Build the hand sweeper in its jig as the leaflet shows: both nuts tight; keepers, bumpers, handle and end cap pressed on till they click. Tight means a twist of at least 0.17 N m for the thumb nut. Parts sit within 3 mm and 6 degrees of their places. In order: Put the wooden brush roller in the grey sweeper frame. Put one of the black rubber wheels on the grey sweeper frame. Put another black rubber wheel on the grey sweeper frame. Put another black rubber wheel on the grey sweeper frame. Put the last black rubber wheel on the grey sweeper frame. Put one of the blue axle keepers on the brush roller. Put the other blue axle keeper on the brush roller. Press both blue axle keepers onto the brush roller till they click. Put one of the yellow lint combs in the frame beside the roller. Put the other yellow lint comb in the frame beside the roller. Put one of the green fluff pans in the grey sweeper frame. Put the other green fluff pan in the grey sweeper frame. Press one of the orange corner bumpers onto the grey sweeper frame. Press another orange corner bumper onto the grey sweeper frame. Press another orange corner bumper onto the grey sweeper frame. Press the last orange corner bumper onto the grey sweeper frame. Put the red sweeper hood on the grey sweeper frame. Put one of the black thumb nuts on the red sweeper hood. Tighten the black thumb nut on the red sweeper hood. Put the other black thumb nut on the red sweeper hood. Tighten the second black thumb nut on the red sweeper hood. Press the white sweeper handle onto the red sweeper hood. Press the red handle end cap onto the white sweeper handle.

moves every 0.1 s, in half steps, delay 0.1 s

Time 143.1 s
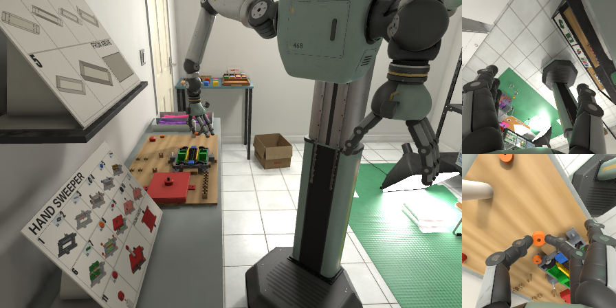C524 R459626597504600498586496450018t500481645i523580644m500517646r477585642e479484617 L573560378500600500428500569126t500576645i523426647m500426647r477426647e635451399

R552500425500422500500r500496502
R539508450500446500500
R525518471499468498500
R514528486499484498500r500497501
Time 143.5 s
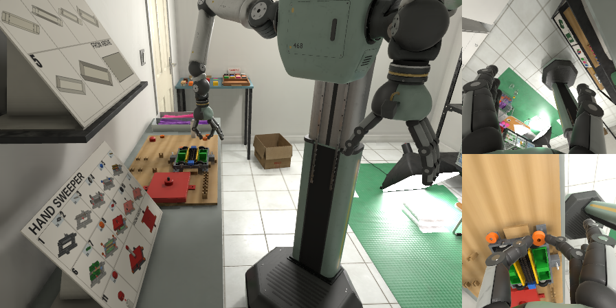C524 R469627583504600500600496499018t500481645i523578645m500517646r477581644e475486615 L573560378500600500428500569126t500576645i523426647m500426647r477426647e635451399

R506532495
R502530499
R503518500
R504504502501500502500
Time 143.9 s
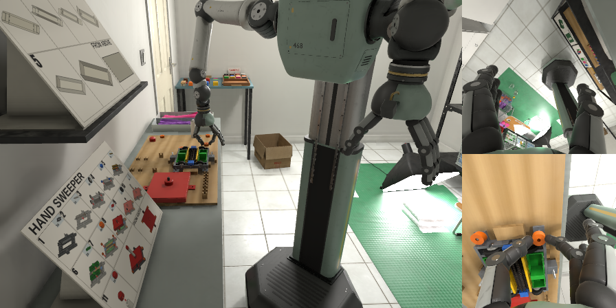C524 R470633581505600500600495503018t500481645i523578645m500517646r477579645e472492613 L573560378500600500428500569126t500576645i523426647m500426647r477426647e636451399

hold
R503498500
hold
hold
R500500500
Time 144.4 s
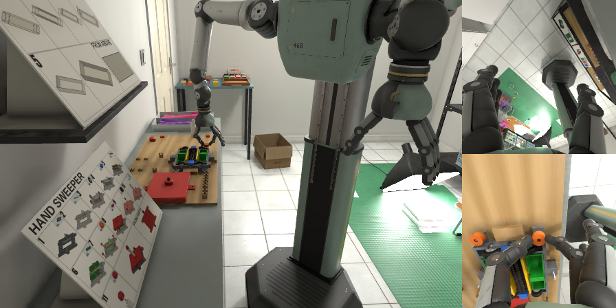C524 R470634582504600500600496503018t500481645i523578645m500517646r477579645e472493613 L573560378500600500428500569126t500576645i523426647m500426647r477426647e636451399

hold
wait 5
R503500503
R504502502500498500500
R504504502
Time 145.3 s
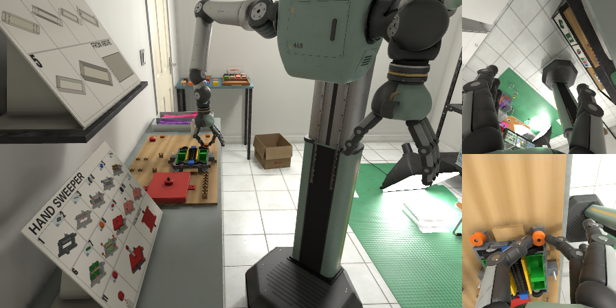C524 R470634582504600500600496503018t500481645i523578645m500517646r477579645e472493613 L573560378500600500428500569126t500576645i523426647m500426647r477426647e636451399

hold
R503500500
hold
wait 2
R502502499
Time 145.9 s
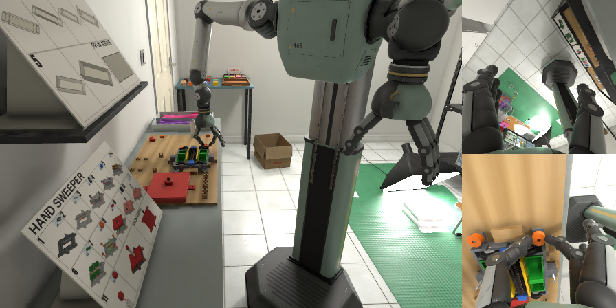C524 R471635582504600500600496504018t500481645i523578645m500517646r477579645e472494613 L573560378500600500428500569126t500576645i523426647m500426647r477426647e636451399

R502506499498500501500
R502508499
R503506500
hold
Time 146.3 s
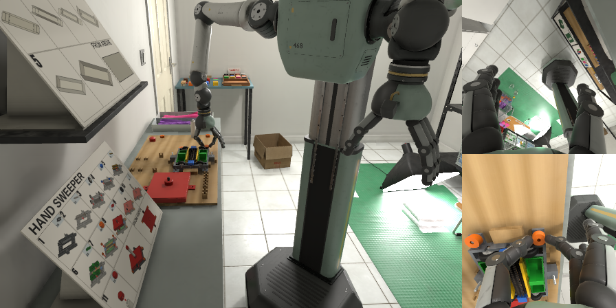C524 R471636581504600500600496504018t500481645i523578645m500517646r477579645e471495613 L573560378500600500428500569126t500576645i523426647m500426647r477426647e636451399

hold
hold
R501506502494502499500
R500510503492502499500
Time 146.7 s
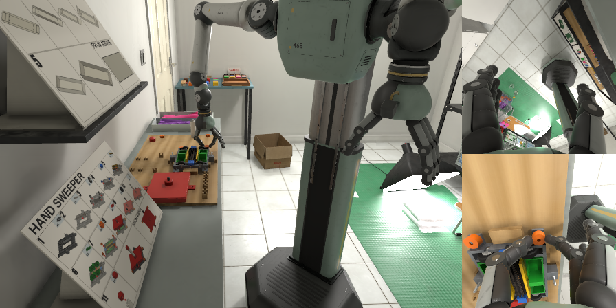C524 R471636581504600499600496504018t500481645i523578645m500517646r477579645e471495613 L573560378500600500428500569126t500576645i523426647m500426647r477426647e636451399

R501508504
R503504503
R503504500
R501504502
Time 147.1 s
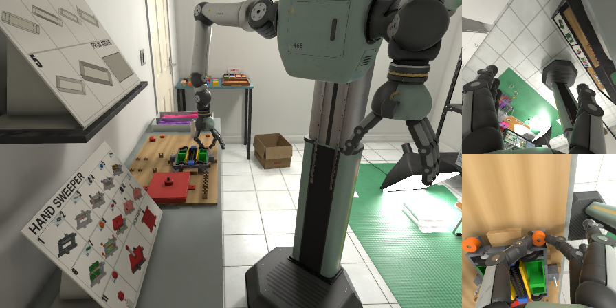C524 R470638582504600496600496503018t500481645i523578645m500517646r477579645e471495613 L573560378500600500428500569126t500576645i523426647m500426647r477426647e636451399

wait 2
R501500502t500504499m500495499
R501498502t500499500m500499500
Rm500501500
R503494500t500499500
R503478500t500499500m500501500
R501462502t500499500
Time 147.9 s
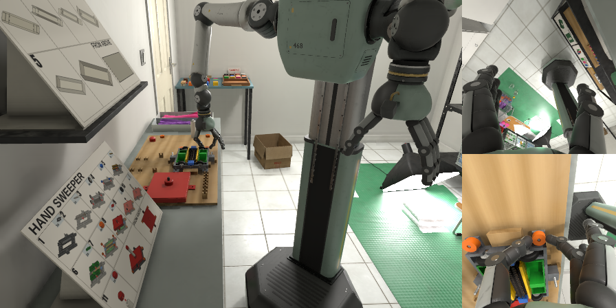C524 R470638582504600496600496504021t500480645i523578645m500519646r477579645e471495613 L573560378500600500428500569126t500576645i523426647m500426647r477426647e636451399

R495456507t500495500i500506497m500505500r500506497
R484458518t500492500i500514492m500508500r500513493
R455468537i500514492m500508500r500514492e516470510
R429478556i500513491r500513491e516484510
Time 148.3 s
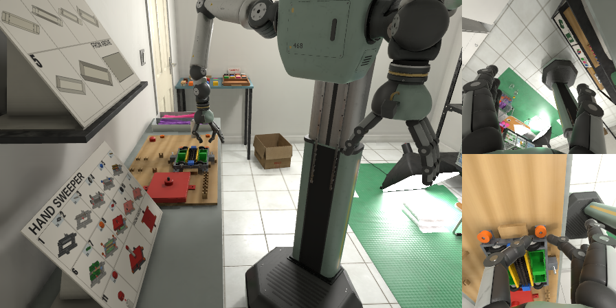C524 R469629583504600496600496503028t500476645i523583643m500522646r477583642e474487614 L573560378500600500428500569126t500576645i523426647m500426647r477426647e636451399

R411484568503500500500t500497500i500512491r500512491
R408486574i500510492r500510493
R405482579i500507495
R405482579i500504497r500503497
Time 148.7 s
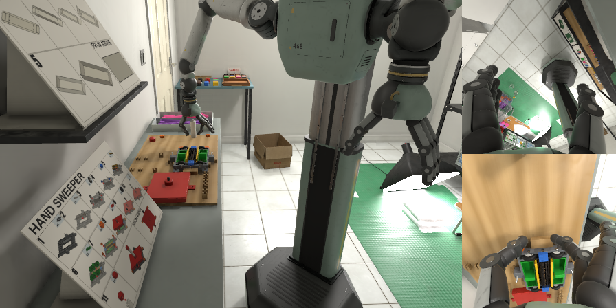C524 R451625597504600497600496504038t500472645i523599632m500527646r477599632e476485616 L573560378500600500428500569126t500576645i523426647m500426647r477426647e636451399

R402484576503500500500r500501499
R402486576
R402486573
R407488572504498502500i500501499
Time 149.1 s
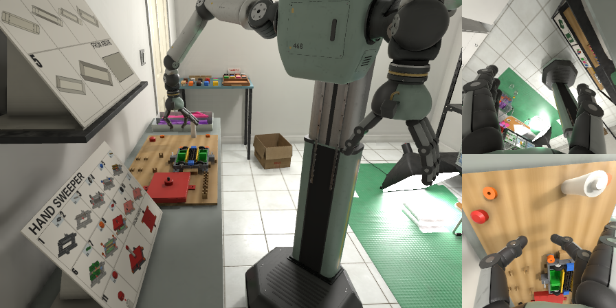C524 R429622614505600498600495504039t500471645i523602630m500527646r477602629e473490613 L573560378500600500428500569126t500576645i523426647m500426647r477426647e636451399

R422500562
R440514550
R461524535
R477528522i500502498
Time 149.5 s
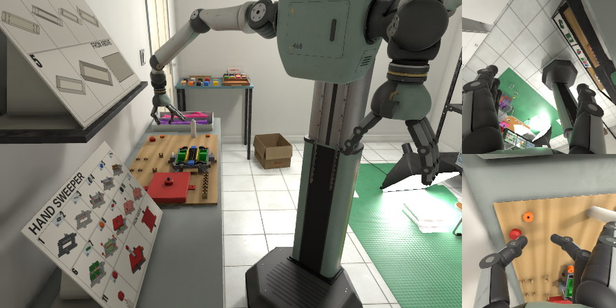C524 R411623627505600499600495505039t500471645i523601630m500527646r477602629e467504608 L572560378500600500428500569126t500576645i523426647m500426647r477426647e636451399

R486536511
R495544507
R500544503
R501534502
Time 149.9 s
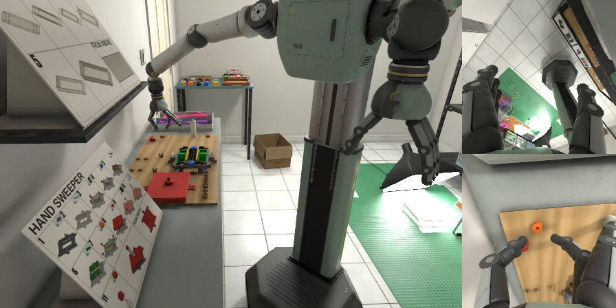C524 R407631630504600499600496504039t500471645i523601631m500527646r477602629e464519601 L573560378500600500428500569126t500576645i523426647m500426647r477426647e636451399

R500518500
R501504502
hold
hold
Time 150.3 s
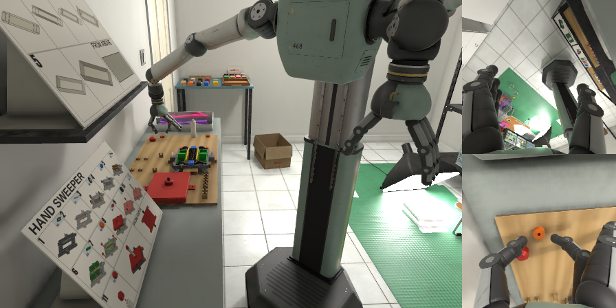C524 R407636630504600500600496504039t500471645i523601631m500527646r477602629e463525597 L572560378500600500428500569126t500576645i523426647m500426647r477426647e636451399

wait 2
R504498499
R506496501
R506496501
hold
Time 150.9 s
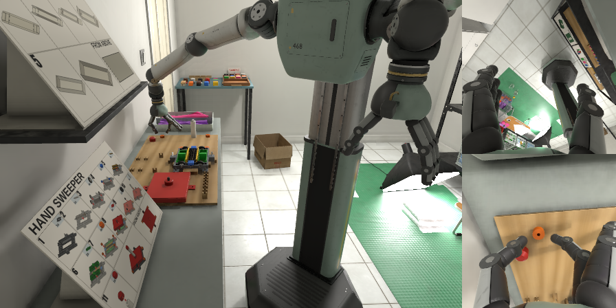C524 R407636630504600500600496504039t500471645i523601631m500527646r477602629e463525597 L573560378500600500428500569126t500576645i523426647m500426647r477426647e636451399

hold
hold
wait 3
R503510497t500503500i500502498m500497500
R502522496t500505500m500495500
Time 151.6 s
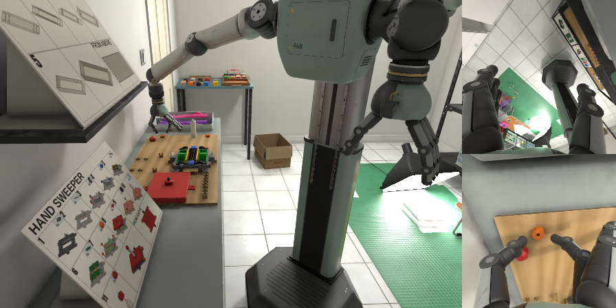C524 R407636630504600500600496504039t500471645i523601631m500527646r477602629e463525597 L573560378500600500428500569126t500576645i523426647m500426647r477426647e636451399

R502526496
R502518499t500505500i500502498m500495500
Rt500505500m500495500
R503500500
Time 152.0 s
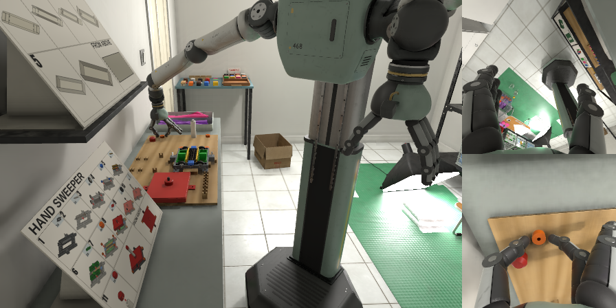C524 R407641629504600500600496504028t500476645i523600631m500522646r477602629e463532592 L572560378500600500428500569126t500576645i523426647m500426647r477426647e636451399

Rt500504500m500495500
Rt500504500m500495500
Rt500505500m500495500
Rt500502499i500502498m500496498r500499501
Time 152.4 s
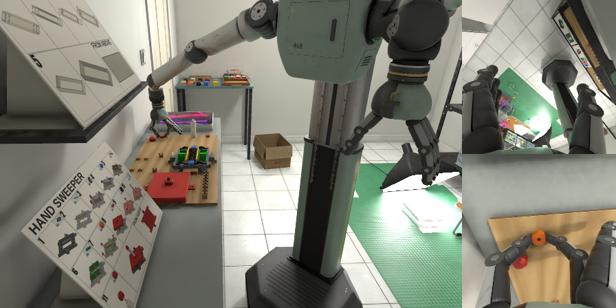C524 R407641630504600500600496504021t500479645i523600632m500518647r477602629e463532592 L573560378500600500428500569126t500576645i523426647m500426647r477426647e636451399

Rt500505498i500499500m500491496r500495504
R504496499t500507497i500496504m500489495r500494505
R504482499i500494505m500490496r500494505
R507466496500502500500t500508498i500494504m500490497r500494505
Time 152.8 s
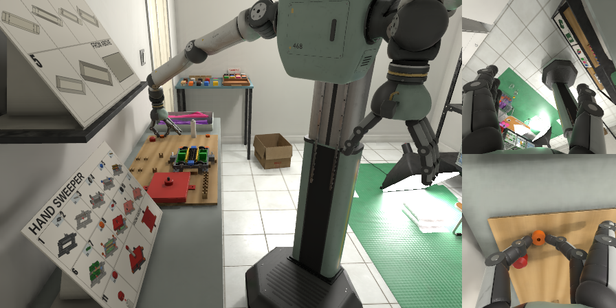C524 R407641629504600500600496504019t500480645i523596635m500517646r477598633e463532592 L573560378500600500428500569126t500576645i523426647m500426647r477426647e636451399

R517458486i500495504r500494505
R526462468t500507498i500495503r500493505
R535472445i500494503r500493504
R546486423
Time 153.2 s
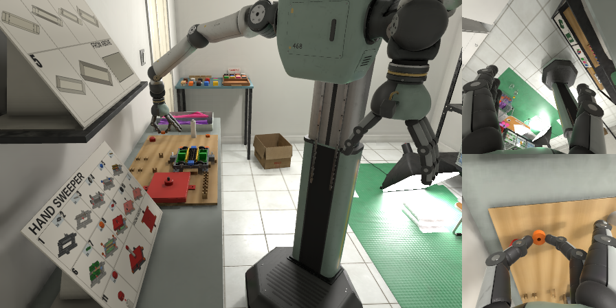C524 R410634625504600501600496503019t500481645i523590639m500517646r477591638e465517603 L573560378500600500428500569126t500576645i523426647m500426647r477426647e636451399

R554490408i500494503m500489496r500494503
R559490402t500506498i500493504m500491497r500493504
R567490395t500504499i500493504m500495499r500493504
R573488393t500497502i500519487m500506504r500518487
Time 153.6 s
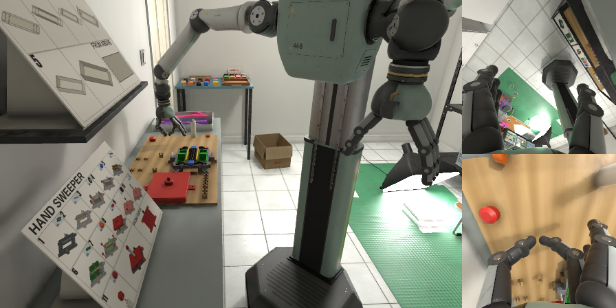C524 R422632605504600501600496503003t500487643i523582643m500507643r477583643e467502608 L573560378500600500428500569126t500576645i523426647m500426647r477426647e636451399

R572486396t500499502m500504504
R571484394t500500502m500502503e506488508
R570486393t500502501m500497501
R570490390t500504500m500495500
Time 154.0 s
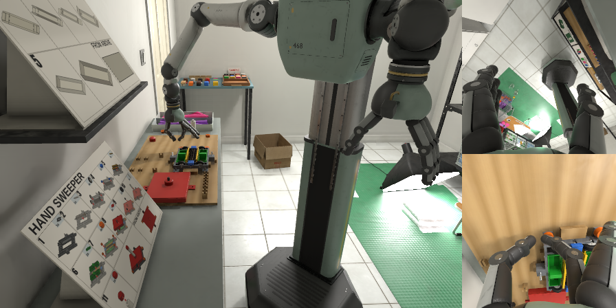C524 R437629583504600500600496503007t500486644i523601631m500510647r477601630e468496609 L573560378500600500428500569126t500576645i523426647m500426647r477426647e636451399

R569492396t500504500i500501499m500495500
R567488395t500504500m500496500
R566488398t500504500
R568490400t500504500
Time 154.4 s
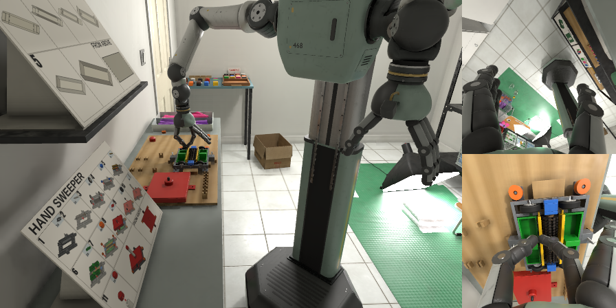C524 R451627560504600500600496504000t500490645i523602630m500506647r477602629e467500608 L573560378500600500428500569126t500576645i523426647m500426647r477426647e635450399

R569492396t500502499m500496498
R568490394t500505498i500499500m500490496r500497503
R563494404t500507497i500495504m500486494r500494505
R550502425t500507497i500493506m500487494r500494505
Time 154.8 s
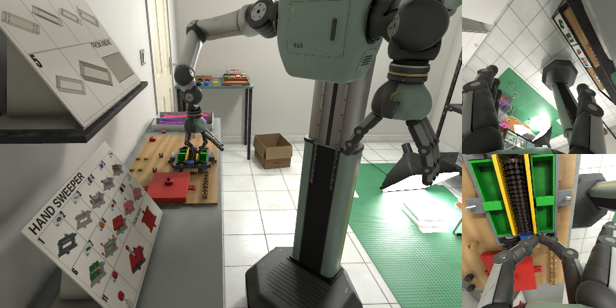C524 R466625537504600500600496504000t500491645i523600632m500505647r477602630e463513602 L573560378500600500428500569126t500576645i523426647m500426647r477426647e636450399

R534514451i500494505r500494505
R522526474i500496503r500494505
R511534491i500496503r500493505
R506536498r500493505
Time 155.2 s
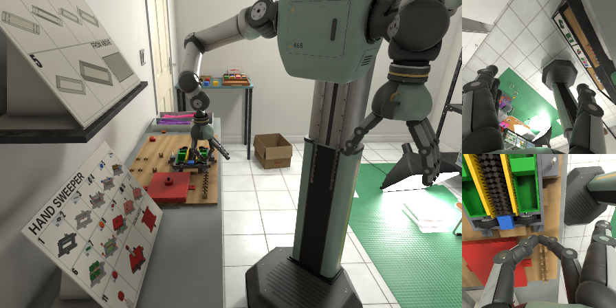C524 R472629528504600500600496503000t500491645i523592638m500504647r477594636e461525594 L573560378500600500428500569126t500576645i523426647m500426647r477426647e636450399

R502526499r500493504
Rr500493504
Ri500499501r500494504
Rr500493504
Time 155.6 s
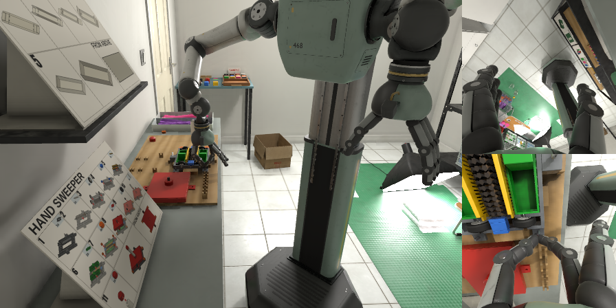C524 R473634527504600500600496504000t500491645i523590640m500504647r477586641e462529593 L573560378500600500428500569126t500576645i523426647m500426647r477426647e636450399

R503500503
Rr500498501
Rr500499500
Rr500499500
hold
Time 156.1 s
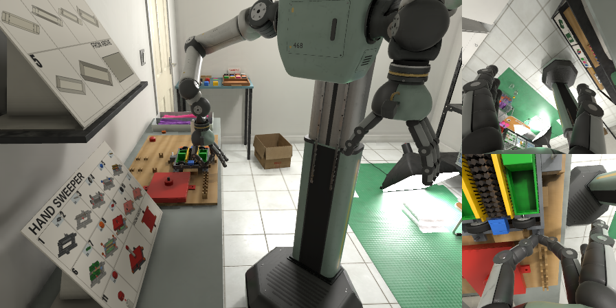C524 R473634527504600500600496504000t500491645i523589640m500504647r477580644e462529593 L573560378500600500428500569126t500576645i523426647m500426647r477426647e636450399

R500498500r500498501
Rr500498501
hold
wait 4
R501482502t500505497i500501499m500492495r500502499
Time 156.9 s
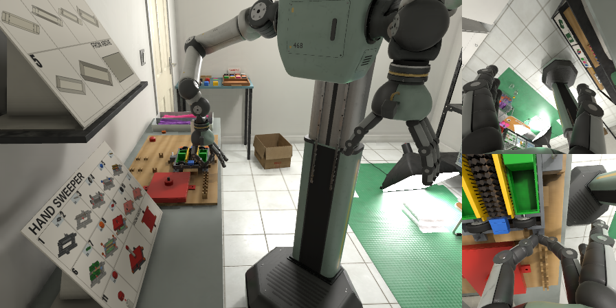C524 R473634527504600500600496504000t500491645i523589640m500504647r477578645e462529593 L573560378500600500428500569126t500576645i523426647m500426647r477426647e636450399

R501464504t500495499i500506495m500504498r500511494
R497458513t500484500i500510492m500518500r500518489
R490460526503500500500t500480501i500513490m500523501
R477464550504502499500i500510492r500513491
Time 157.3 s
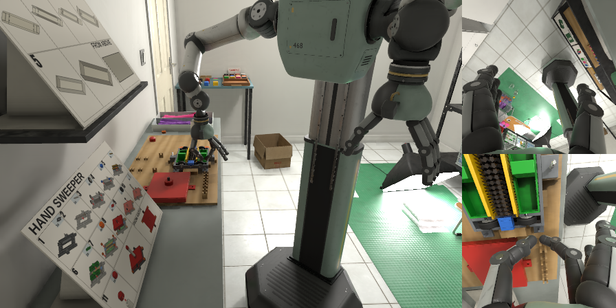C524 R472627529504600500600496504010t500484644i523595635m500512646r477590639e461525595 L573560378500600500428500569126t500576645i523426647m500426647r477426647e636450399

R463470577506504501500t500490500r500510492
R456474594506504501500
R452474599506504498500i500502498
R449474605507504499500
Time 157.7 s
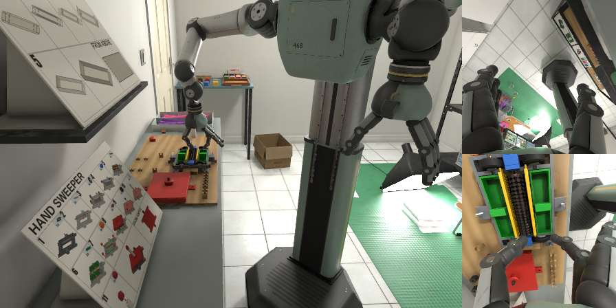C524 R463621546504600504600496501038t500471645i523600631m500527647r477601630e463511603 L573560378500600500428500569126t500576645i523426647m500426647r477426647e636451399

R448474603507504499500
R446472602507504499500
R445472597506504501500e522448518
R445472600507504499500i500503497
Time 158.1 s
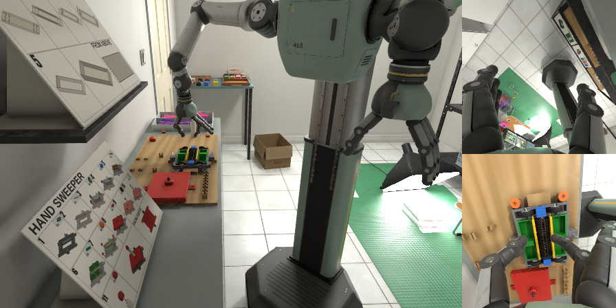C524 R451615568505599509600495498039t500471645i523600631m500528647r477602629e468494609 L573560378500600500428500569126t500576645i523426647m500426647r477426647e636451399

R445472603507504499500
R446474604508506501500
R450474599506506501500
R446474602507504499500
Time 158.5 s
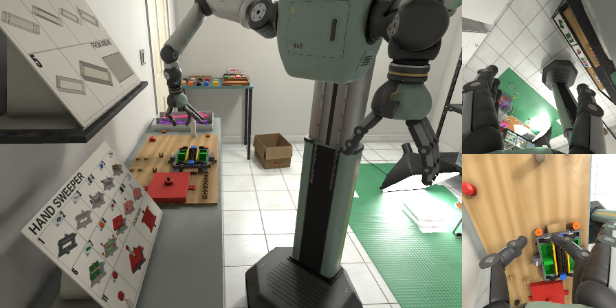C524 R439610589506599514600495493039t500471645i523600631m500528647r477602629e472485612 L573560378500600500428500569126t500576645i523426647m500426647r477426647e636451399

R445474603508504501500
R445474600508504501500
R445470600508504501500
R442470600507504499500
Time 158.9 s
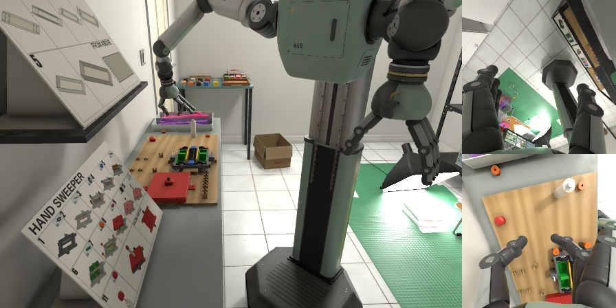C524 R426604611507598519599495490039t500471645i523600631m500528647r477602629e473482612 L573560378500600500428500569126t500576645i523426647m500426647r477426647e636451399

R444472598506504501500
R447476596507504502500
R451478595508504501500
R463484575507504499500
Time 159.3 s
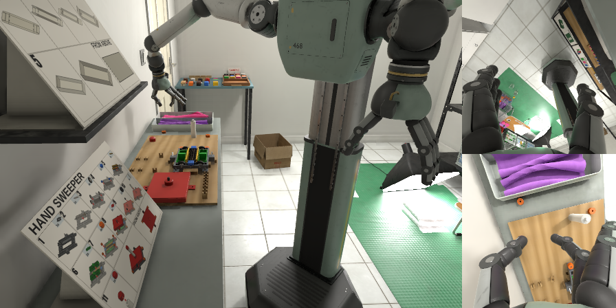C524 R413599633508597523599495487039t500471645i523600631m500528647r477602629e470486610 L573560378500600500428500569126t500576645i523426647m500426647r477426647e636451399

R473488556506504501500
R476486546
R475486544505500503500
R479490541507502505500
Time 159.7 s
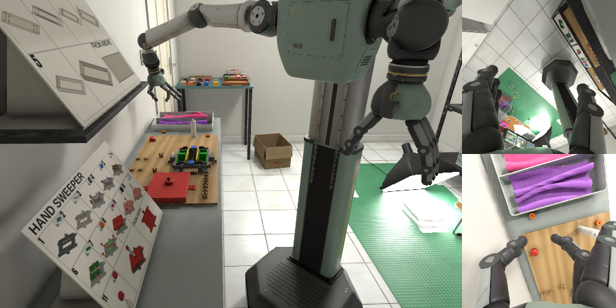C524 R406596645508596526599496485039t500471645i523600631m500528647r477602629e466497607 L573560378500600500428500569126t500576645i523426647m500426647r477426647e636451399

R490500529504502502500e478570467
R482496525504498505500e471552456
R482496522504500505500e469526447
R509512508502502496500e471510456
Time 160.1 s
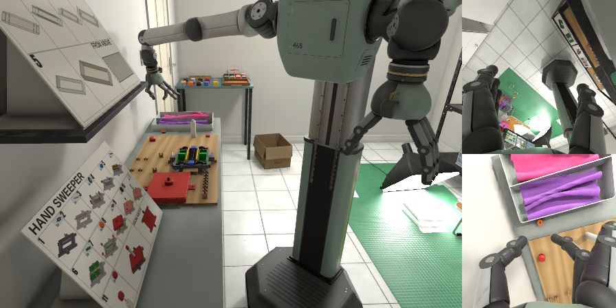C524 R401596652505596529599500485039t500471645i523600631m500528647r477602629e462510601 L572560378500600500428500569126t500576645i523426647m500426647r477426647e636451399

R522530495498502491500e488506479
R525536495e498510494
Re503510500
hold
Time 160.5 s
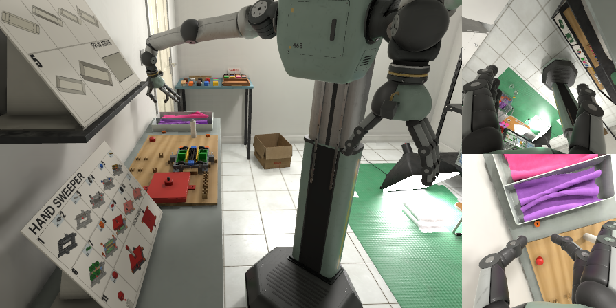C524 R404601652509596528599496484039t500471645i523600631m500528647r477602629e458512595 L573560378500600500428500569126t500576645i523426647m500426647r477426647e636451399

hold
hold
hold
hold
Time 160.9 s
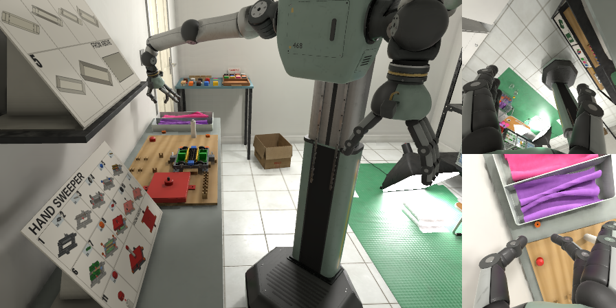C524 R403601652509596528599496484039t500471645i523600631m500528647r477602629e459512595 L573560378500600500428500569126t500576645i523426647m500426647r477426647e636451399

R506496498
hold
hold
R504498499
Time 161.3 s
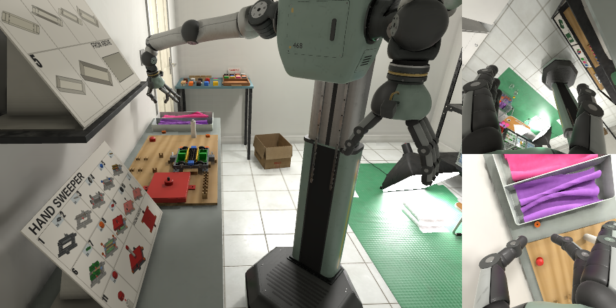C524 R404601652509596528599496484039t500471645i523600631m500528647r477602629e459513596 L573560378500600500428500569126t500576645i523426647m500426647r477426647e636451399

R504502499 L504504499
R504514499e500516500 L504516499e496516498
R504526499e500532500 L503530500e497532500
R504538499e500542500 L503540500e497542500
R503546500e497544497 L503548500e495544497
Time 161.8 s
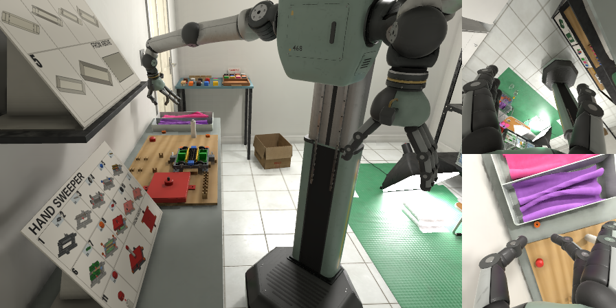C524 R404605652509596528599496484039t500471645i523600631m500528647r477602629e459516596 L573564378500600500428500569126t500576645i523426647m500426647r477426647e636454399

R503546500e497542497 L503548500e495542497
R503542500e499542498 L503542500e496542498
R503538500e499542498 L503540500e497542500
R504540499e499544498 L503544500e497544500
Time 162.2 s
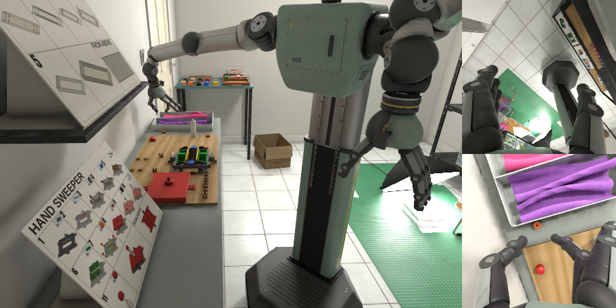C524 R404615652509596528599496483039t500471645i523600631m500528647r477602629e459525595 L573574378500600500428500569126t500576645i523426647m500426647r477426647e635463398

R504538499e500542500 L503542500e497542500
R503538500e500540500 L503538500e497540500
R503538500e500540500 L504538499e497540500
R504538499e500540500 L503540500e497540500
